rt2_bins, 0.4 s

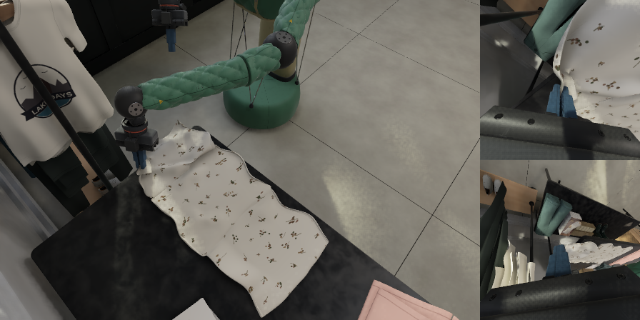R 767 156 966, 43 38 -82, -59 80 7, 0. L 1116 390 861, 29 19 -94, -53 85 1, 4. Camera 1302 955 1680, -41 -36 -84, -68 74 2

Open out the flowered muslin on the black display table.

0 128 128 128 128 128 128 255 128 127 125 127 128 128 209
